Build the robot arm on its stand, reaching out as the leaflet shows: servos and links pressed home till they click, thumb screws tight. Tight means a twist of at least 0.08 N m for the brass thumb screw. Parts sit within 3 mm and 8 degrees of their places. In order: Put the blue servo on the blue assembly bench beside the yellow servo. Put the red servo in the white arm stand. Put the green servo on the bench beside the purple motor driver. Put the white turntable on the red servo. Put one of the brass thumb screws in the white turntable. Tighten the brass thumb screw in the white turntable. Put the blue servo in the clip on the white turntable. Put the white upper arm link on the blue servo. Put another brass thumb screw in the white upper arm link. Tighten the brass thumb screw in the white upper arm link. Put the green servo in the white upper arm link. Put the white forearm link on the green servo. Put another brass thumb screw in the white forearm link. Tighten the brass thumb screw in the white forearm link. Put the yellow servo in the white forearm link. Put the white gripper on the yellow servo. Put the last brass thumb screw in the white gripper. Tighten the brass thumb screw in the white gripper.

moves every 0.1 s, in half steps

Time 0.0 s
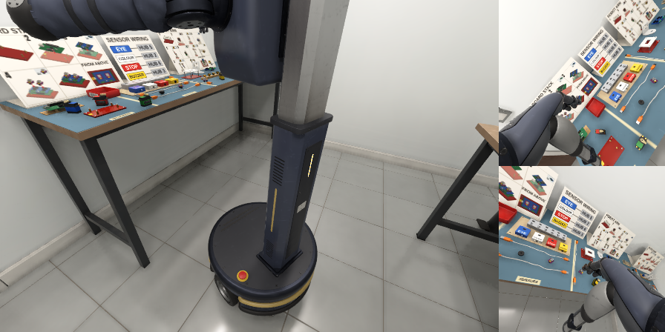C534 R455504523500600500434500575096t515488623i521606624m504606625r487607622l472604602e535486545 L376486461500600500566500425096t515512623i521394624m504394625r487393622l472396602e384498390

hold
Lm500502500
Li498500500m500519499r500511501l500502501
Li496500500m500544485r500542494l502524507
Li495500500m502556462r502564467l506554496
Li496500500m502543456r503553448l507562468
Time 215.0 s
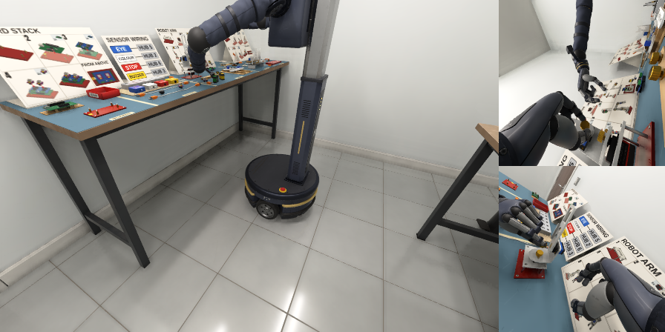C534 R413537653477597489414474457033t515523624i524571625m507571625r490540566l479539559e523492678 L412543612436529571468575442007t515468624i515437625m507456566r490458559l478459554e450513493

L490500505t500495499i501505499
L493500505t500494499m499500500
L494500503r500500499
L496500502m500500499
L497500500t500495499
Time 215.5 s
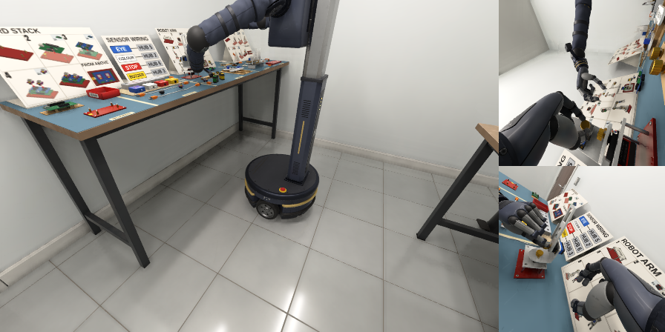C534 R413537653477597489414474457033t515523624i524571625m507571625r490540566l479539559e523492678 L409543613437530572467574441006t515468624i516437625m506456567r490458559l478459554e449512495

Lt500496499i500504499
Lm500500501r500500501
hold
Ll501500501
hold
L499498499501502499500
L499496499498508493500
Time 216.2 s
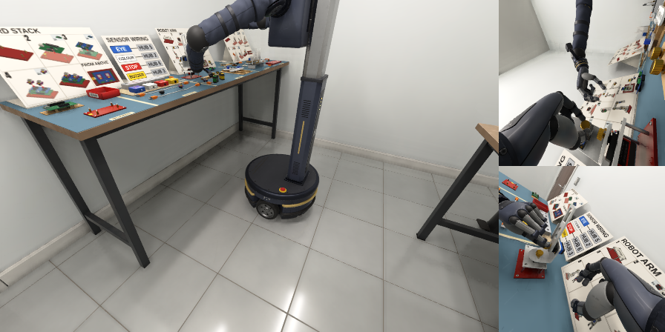C534 R413537653477597489414474457033t515523624i524571625m507571625r490540566l479539559e523492678 L409543614438530573467574442007t515468624i515437625m507456567r490458560l479459555e449512495

L496494496494514486500
L497494494491518483500
L498494496491518483500
L498496496494510489500
L501500499498504496500
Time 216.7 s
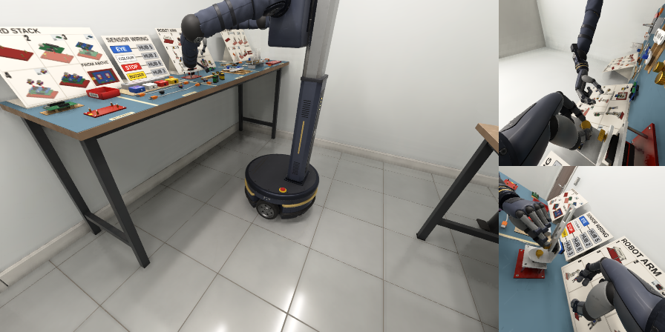C534 R413537653477597489414474457033t515523624i524571625m507571625r490540566l479539559e523492678 L409543613452542577469574441007t516468624i515437625m507456567r490458560l479459555e445503495

hold
L501500501
L499500501
hold
hold
L499500501
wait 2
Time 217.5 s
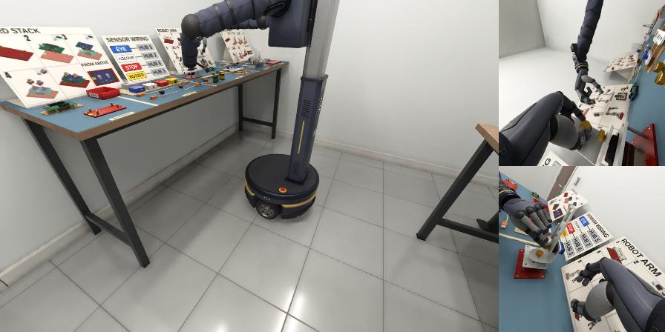C534 R413537653477597489414474457033t515523624i524571625m507571625r490540566l479539559e523492678 L409543613453542578469575441007t515468624i515437625m507456567r490458560l479459555e445503496

L499500499497508494500
L497498497495516490500
L497498497497516492500
L504500501497514492500e482452526
L503498500497512492500e474428547
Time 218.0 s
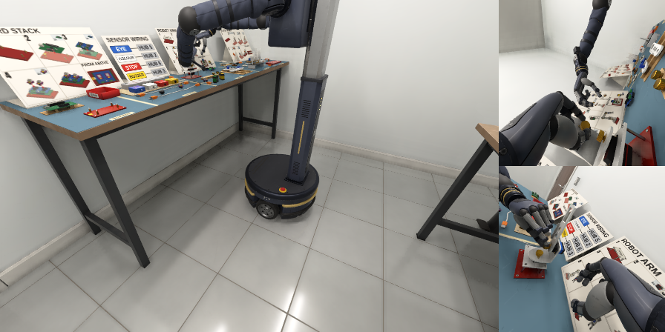C534 R413537653477597489414474457033t515523624i524571625m507571625r490540566l479539559e523492678 L409543613465547581467575443006t514468624i515437625m507456567r490458560l479459555e442495500

L499498499
Le494484516
hold
L500500500
L497500500
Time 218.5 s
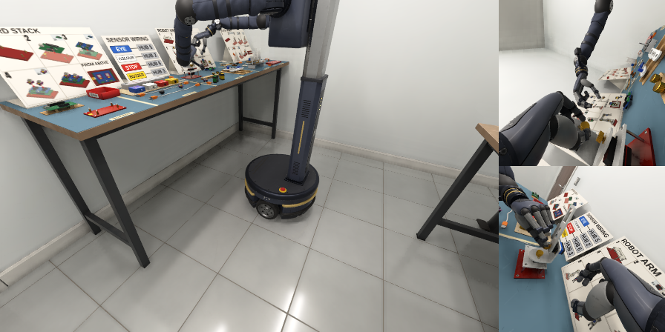C534 R413537653477597489414474457033t515523624i524571625m507571625r490540566l479539559e523492678 L409543613468548582467575443006t515468624i515438625m507456567r490458560l479459555e440488504

hold
L497500500
hold
hold
L510506507498506496500t500494499i501506499e490460547
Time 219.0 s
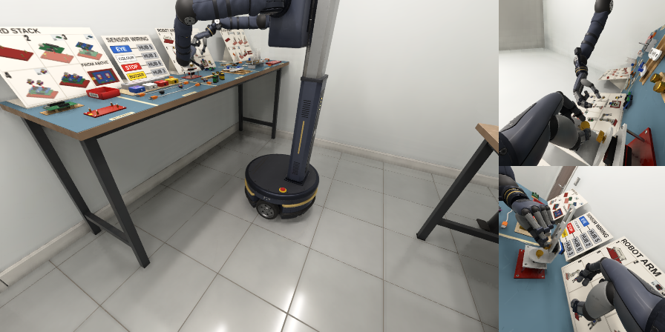C534 R413537653477597489414474457033t515523624i524571625m507571625r490540566l479539559e523492678 L409543613468548582467575443006t515468624i515437625m507456567r490458560l479459555e440488504

L503502503497508494500t500494498l500500499e487418583
L490494496m500500499r500500499e493436564
Lt500499500i500501500
L494494497499498501500t499501500i499499500m500500501r499500500l500500501
Lr500500502l500501502
